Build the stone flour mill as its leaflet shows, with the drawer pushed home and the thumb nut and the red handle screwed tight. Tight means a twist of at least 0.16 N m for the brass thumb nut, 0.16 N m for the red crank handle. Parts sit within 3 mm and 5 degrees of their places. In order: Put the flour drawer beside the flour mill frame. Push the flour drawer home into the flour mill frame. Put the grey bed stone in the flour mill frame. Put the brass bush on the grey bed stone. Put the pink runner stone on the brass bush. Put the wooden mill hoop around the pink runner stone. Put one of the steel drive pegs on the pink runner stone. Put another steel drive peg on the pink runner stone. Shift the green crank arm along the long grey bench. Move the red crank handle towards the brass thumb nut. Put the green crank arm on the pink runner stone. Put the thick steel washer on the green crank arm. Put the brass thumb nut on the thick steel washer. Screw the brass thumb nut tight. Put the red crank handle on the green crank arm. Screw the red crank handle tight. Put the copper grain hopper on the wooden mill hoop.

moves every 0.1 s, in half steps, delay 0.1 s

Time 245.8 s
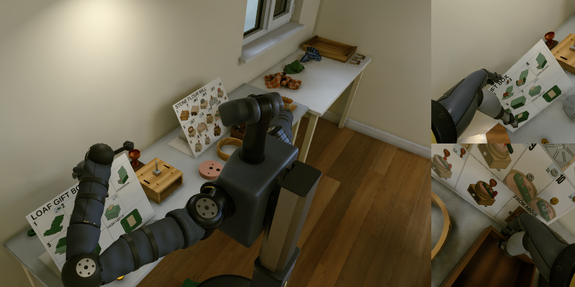C538 R548783655514598490418517554000t515538624i519554625m505552624r488550621l472550609e592710579 L417705453501600500571500430096t515512623i521394624m504394625r487393622l472396602e440680359

hold
R500498500
R500486500
R500468500
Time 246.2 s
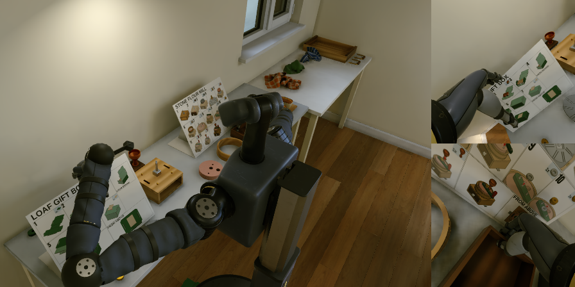C538 R548783655514598490418517554000t516537624i522553626m504552624r488550621l472550609e592709579 L417705453501600500571500430096t515512623i521394624m504394625r487393622l472396602e440680359

R500446500
R501428498
R501414498
R500408500
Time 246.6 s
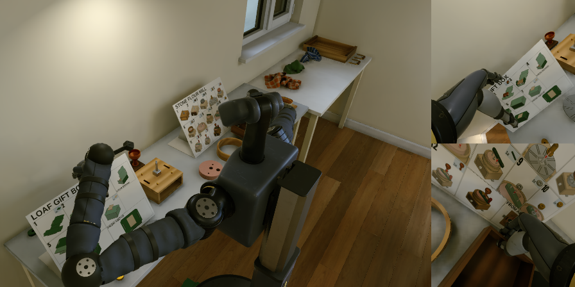C538 R548773655514599490418517554000t516537624i522553625m504552624r488550621l472550609e595705579 L417705453501600500571500430096t515512623i521394624m504394625r487393622l472396602e440680359

R500422500
R498444499
R500472500
R500490500
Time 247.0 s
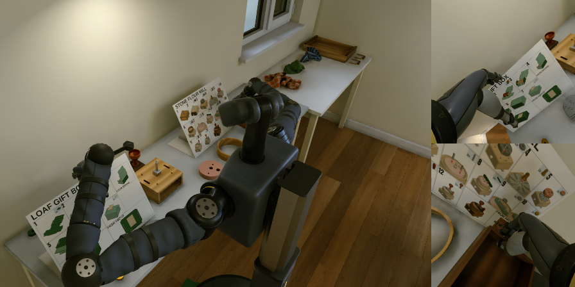C538 R548756655514599490418517554000t516537624i522553625m504552624r488550621l472550609e598699579 L417705453501600500571500430096t515512623i521394624m504394625r487393622l472396602e440680359

hold
hold
B497500500
B487500500
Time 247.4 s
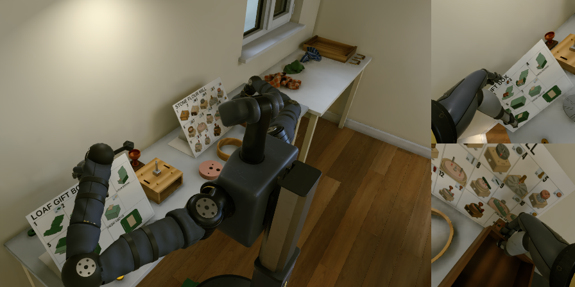C538 R548756655514599490418517554000t516537624i522553625m504552624r488550621l472550609e599699578 L417705453501600500571500430096t515512623i521394624m504394625r487393622l472396602e440680359

B474500501
B461500506
Rt502534482i497478489m501493496 B450499511
B442498510
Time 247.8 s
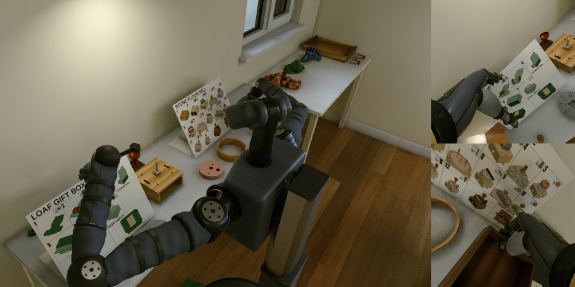C538 R559757650514598490419518556000t516537624i522553625m504552624r488550621l472550609e608699572 L424706451501600500570499428096t515512623i521394624m504394625r487393622l472396602e446680355

R501496496501500498500 B438498508
B437498505
B440498504
B446498503
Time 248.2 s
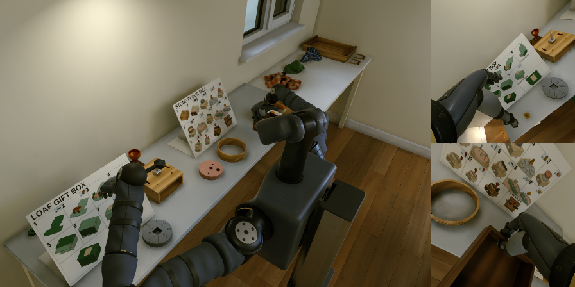C538 R578756634515598490418518555000t516537624i521553625m505552624r488549621l472550609e628699558 L445705433501600500571500429096t515512623i521394624m504394625r487393622l472396602e468680338

B456498501
B468498500
B482498499
hold
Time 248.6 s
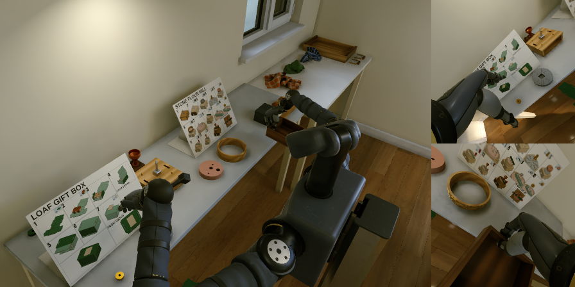C538 R593755622514599491417517554000t516537624i521553625m505552624r488549621l472550609e643699546 L463705419500600500572500430096t515512623i521394624m504394625r487393622l472396602e486680325

hold
hold
hold
hold
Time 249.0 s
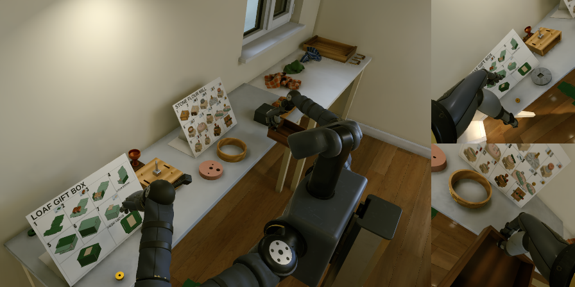C538 R593756623515598490418518554000t516537624i521553625m505552624r488549621l472550609e644699546 L462705421501600500571500430096t515512623i521394624m504394625r487393622l472396602e486680326

hold
hold
hold
R482500484500508500500t501534482 B500500500
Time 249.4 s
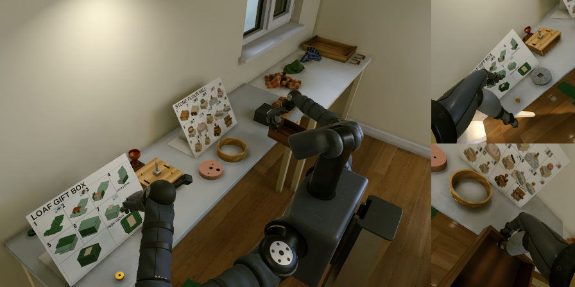C538 R594756623515598490418518554000t516537624i521553625m505552624r488549621l472550609e644699546 L462705420500600500571500430096t515512623i521394624m504394625r487393622l472396602e486680326

R464500466500516500500
R446500446498522499500
R432500435498528499500
R424504429498532501500
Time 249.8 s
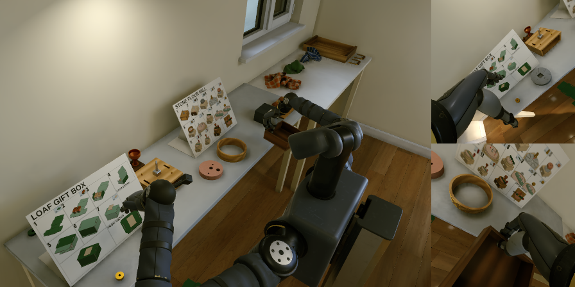C538 R585756614513598488425518564000t516537624i521553625m505552624r487550621l472550609e648697545 L463705420500600500571500430096t515512623i521394624m504394625r487393622l472396602e486680326

R422504428498534501500
R422504428498534501500
R422504428498534501500
R422502428498534501500
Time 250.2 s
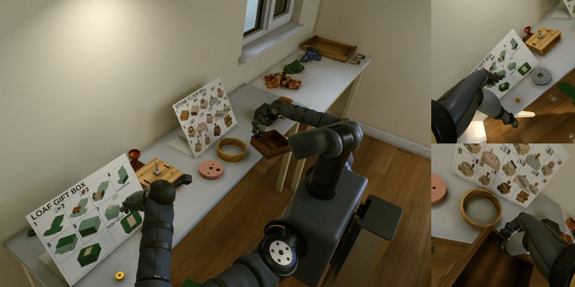C538 R570758601509598485440518578000t516537624i521553625m505552624r487550621l472550609e647698545 L462705420501600500571500430096t515512623i521394624m504394625r487393622l472396602e486680326

R422502428498532501500
R422504428499532502500
R422504428499534502500t501534482m499494497e442530512
R422504426498534501500e429528512
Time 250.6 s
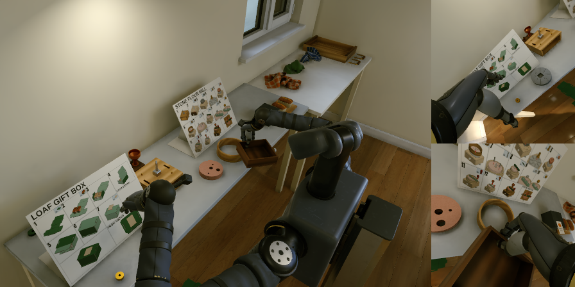C538 R554758586504598483460517590000t516537624i521553625m505552624r487550621l472550609e639704547 L462705420500600500571500430096t515512623i521394624m504394625r487393622l472396602e486680326

R422502426498534501500e422534508
R422504426498534499500e413540503
R422504428500532500500e407540497
R422504428499532502500e404534492
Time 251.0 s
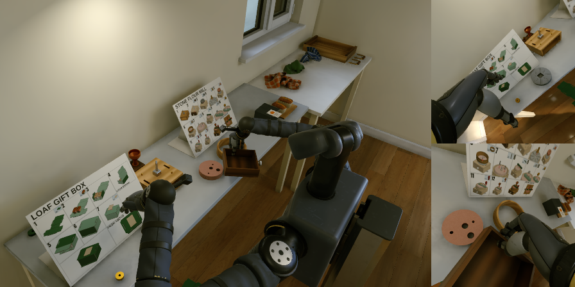C538 R537759570498598482484517597000t515537624i521553625m503552624r487550621l472550609e623711549 L462705420500600500571500430096t515512623i521394624m504394625r487393622l472396602e486680326

R422504426499534502500e400530486
R422504426498534501500e396528479
R422504426498532501500e396526470
R422504426499532502500e397522462
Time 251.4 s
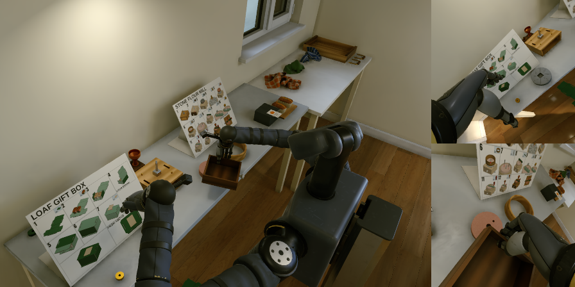C538 R520761555492598483508517598000t515537624i521553625m503552624r487550621l472550609e602718546 L462705420500600500571500430096t515512623i521394624m504394625r487393622l472396602e486680326

R424508427500532500500e397520454
R429514432500530500500e406518450
R437522439499526502500e419516450
R451526454499520502500
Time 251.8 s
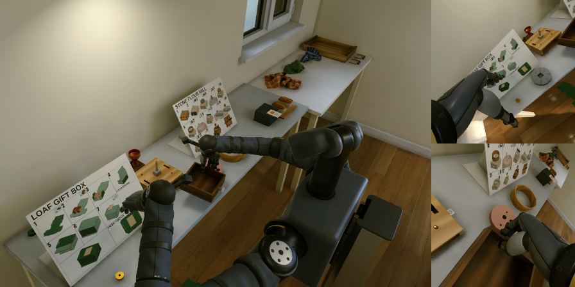C538 R503763540488598486530517594000t515537624i521553625m503552624r487550621l472550609e580722537 L462705420501600500571500430096t515512623i521394624m504394625r487393622l472396602e486680326

R468526469499514502500
R479526479499510502500
R486526483499508502500t501534482i498477488r501496498
R487528488500506500500
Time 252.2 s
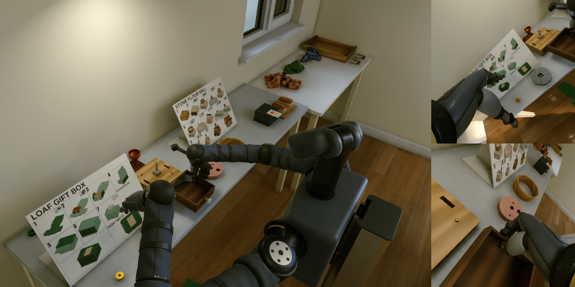C538 R495768532485598488541517589000t515537624i521553625m503552624r487550621l472550609e570725529 L462705420500600500571500430096t515512623i521394624m504394625r487393622l472396602e486680326

R490532491500504500500
R494532492
R497532495499502502500
R499530498
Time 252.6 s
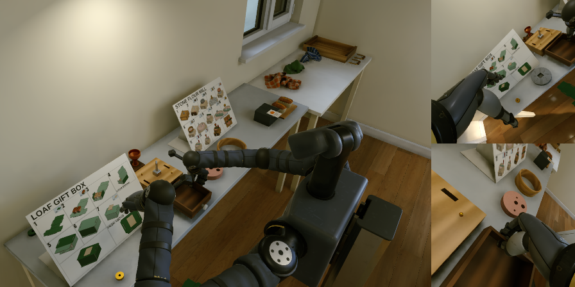C538 R493776530485598489544517588000t515537624i521553625m503552624r488550622l472550609e568729525 L462705420501600500571500430096t515512623i521394624m504394625r487393622l472396602e486680326

R500528500
R500518500
hold
hold
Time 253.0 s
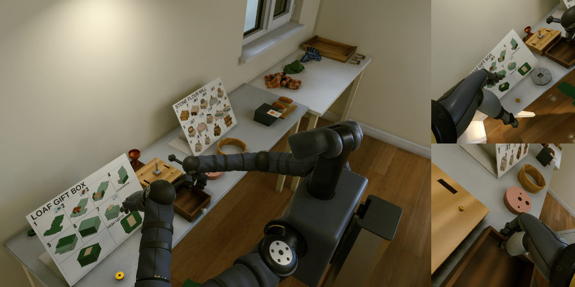C538 R492781530485598489545517588000t515537624i521553625m503552624r488550621l472550609e568730524 L462705420501600500571500430096t515512623i521394624m504394625r487393622l472396602e486680326

hold
R500498500
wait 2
R498498506500494500500
R495498511500488500500
R493498515499484502500
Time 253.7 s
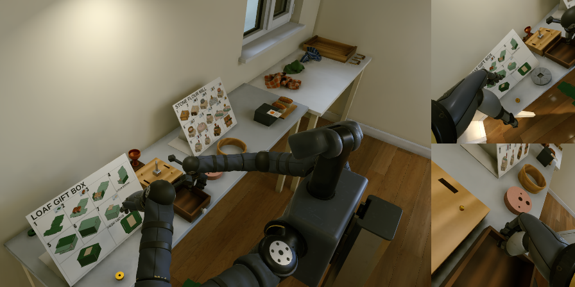C538 R492781531485598488542517589000t515537624i521553625m503552624r488550621l472550609e568730525 L462705420501600500571500430096t515512623i521394624m504394625r487393622l472396602e486680326

R493498515499484502500
R489498515e496486507
R485498514
R488498511500504500500
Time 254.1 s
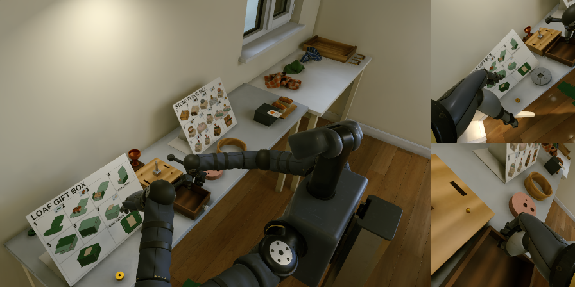C538 R490781534486598487534517592000t515537624i521553625m503552624r488550621l472550609e568727526 L462705420500600500571500430096t515512623i521394624m504394625r487393622l472396602e486680326

R495500509500510500500
R500500506500514500500
R505500506500516500500
R505500506500518500500
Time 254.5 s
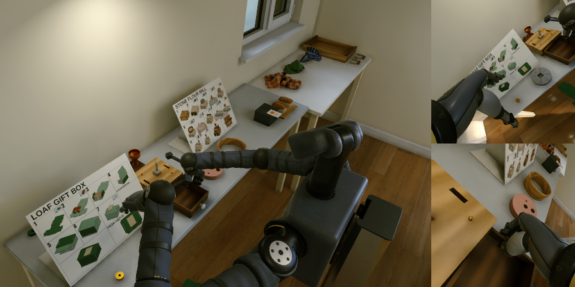C538 R489781535485598488540517590000t515537624i521553625m503552624r488550621l472550609e566727525 L462705420501600500571500430096t515512623i521394624m504394625r487393622l472396602e486680326

R502500507498516499500
R495500511500510500500
R485500514
R479498514499500502500
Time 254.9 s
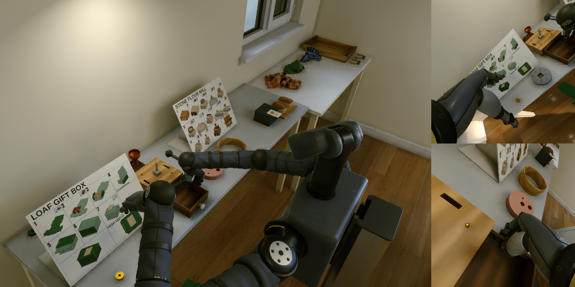C538 R488781537485598490549517586000t514536624i521551625m503552624r488551622l472550609e563726522 L462705420501600500571500430096t515512623i521394624m504394625r487393622l472396602e486680326

R477496514499498502500m501495498r501496498
R478496510501496502500
R479498506501496502500
R487498502
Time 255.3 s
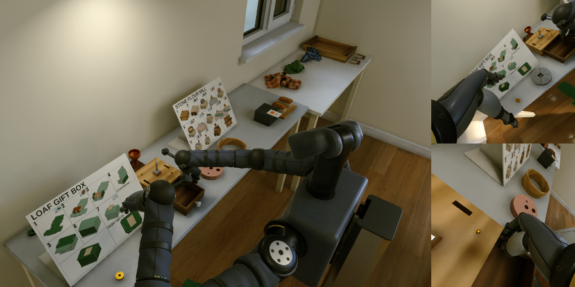C538 R484781539484598489548517586000t514537624i521552625m504552625r488551622l472550609e560725521 L462705420501600500571500430096t515512623i521394624m504394625r487393622l472396602e486680326

hold
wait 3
Rt500519493i499489495m500497499r500498499
R499500498500498500500t500499500i500499500m500499500r500499500
Rt500498500i500501500m500501500r500501500l500502500
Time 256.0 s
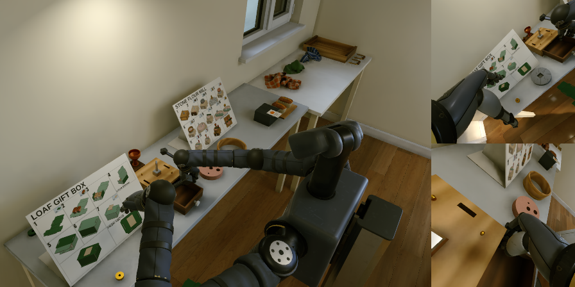C538 R483781540484598490547517587001t514536624i521552625m504553625r488552622l472550609e559724520 L462705421500600500571500430096t515512623i521394624m504394625r487393622l472396602e486680326

Rt500498500i500503500m500503500r500503500l500503500
R497500497t500497500i500504500m500504500r500504500l500505500
Rt500493500i500510500m500509500r500509500l500512500
Rt500491500i500516500m500513500r500513500l500516500
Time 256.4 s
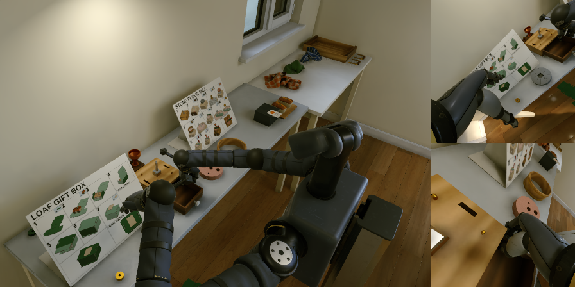C538 R482781539484598490546517587008t514533624i521556625m504556625r488555622l472554609e559724520 L462705420501600500571500430096t515512623i521394624m504394625r487393622l472396602e486680326

Ri500516499l500512500
Ri500513499r500508500l500508500
Rt501499500i500505499l500505500
R502490501i500498501
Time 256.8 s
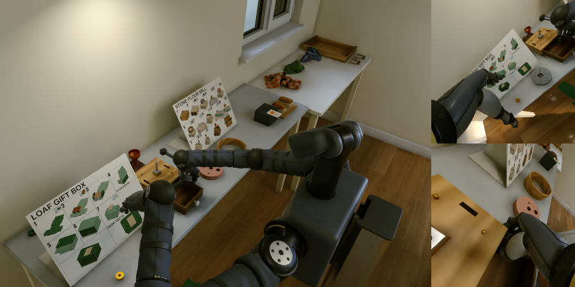C538 R482781539484598489546517587031t514525624i521573624m504568625r488568622l472568609e559724519 L462705420501600500571500430096t515512623i521394624m504394625r487393622l472396602e486680326

R500470500i500495501
R500450500i500495501
R500436500
R502436501
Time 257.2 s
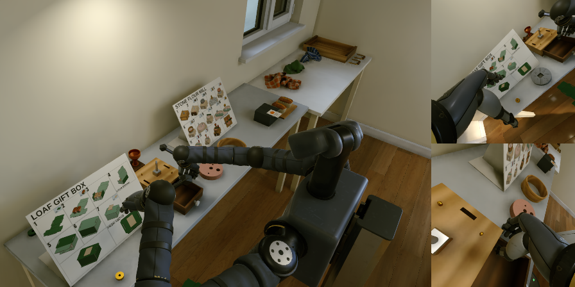C538 R482771539484598490546517587029t515525624i521569625m504568625r488569622l472571609e559721522 L462705420501600500571500430096t515512623i521394624m504394625r487393622l472396602e486680326

R500444500e498474514
R500464500
hold
R500498500
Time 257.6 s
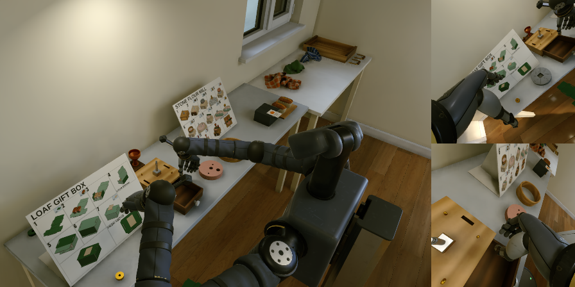C538 R482763539484598490546517587029t515525624i521568625m504568625r488569622l472571609e559718524 L462705420501600500571500430096t515512623i521394624m504394625r487393622l472396602e486680326

hold
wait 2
R511500485505482497500t500504500i500495500m500495500r500495500l501494500
R523500467507464496500
R533500454510450495500t500504500i500494500m500495500r500495500
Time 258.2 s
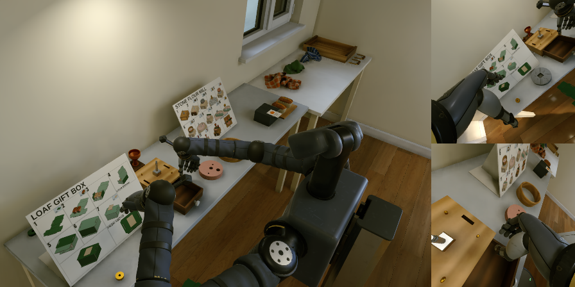C538 R484763537486599490538514591024t515527624i521566626m504566625r488567622l472568609e562719526 L462705420501600500571500430096t515512623i521394624m504394625r487393622l472396602e486680326

R537500448512440493500t500504500i500494500m500495500r500495500l500494500
R538500443514436494500t500504500i500494500m500495500r500495500e546504535
R539500441516436495500i500494500m500495500r500495500l500495500
R538500443516436496500t500504500i500494500m500495500r500494500l500494500
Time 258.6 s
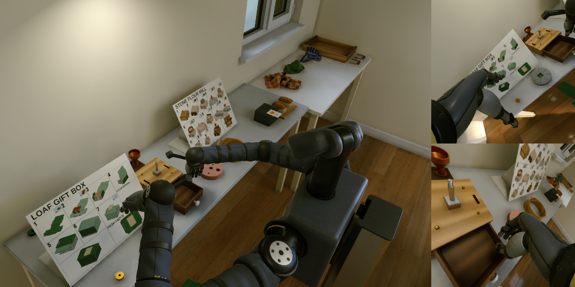C538 R491763528493600495502505600014t515531624i521560626m504561625r488561622l473562609e569721531 L462705420501600500571500430096t515512623i521394624m504394625r487393622l472396602e486680326

R539502441515436498500t500504500i500494500m500495500r500495500l500494500
R539504441514436502500t500504500i500494499m500495500r500494500l500494500
R541506441514436502500t500504500m500495500r500495500e549492530
R540510445513440504500t499504500i500498500m500496500e547492525
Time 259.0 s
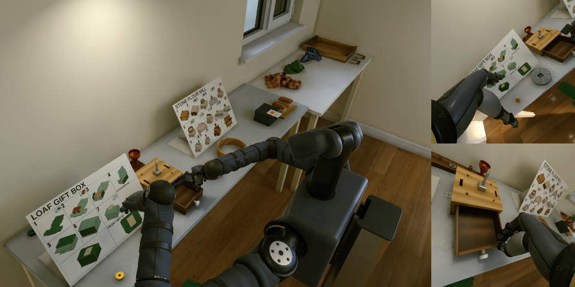C538 R499763515494600504456493590003t516535624i521553626m504555625r488555622l472555610e579721537 L462705420501600500571500430096t515512623i521394624m504394625r487393622l472396602e486680326

R536516450511446505500t499504500e544498520
R529534459507458504500t500505500e540508512
R524546470505468504500e532514506
R514554481503480503500t501509497i499494498m501497499e525520499
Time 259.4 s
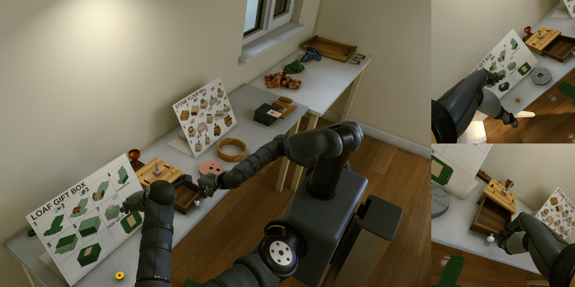C538 R506768505488599510426484565000t515539625i521551626m504551625r488551622l473553610e588721541 L462705420501600500571500430096t515512623i521394624m504394625r487393622l472396602e486680326

R507556490501488502500t502519492i499489495m501495497e516522495
R503550497t502520491i499487494m501495497e509518492
R502540499t502515494i499490496m500496498
R500522500t501505498i500495498m500499500
